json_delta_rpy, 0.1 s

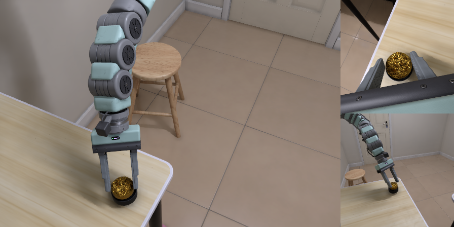R 478 315 65, 46 29 -84, 54 -84 0, 56. Camera 780 592 779, -59 -29 -75, -44 90 0

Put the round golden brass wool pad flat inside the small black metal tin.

{"arm": {"position": {"x": -1.4, "y": 0.5, "z": 0.0}, "grip": 0.45}}
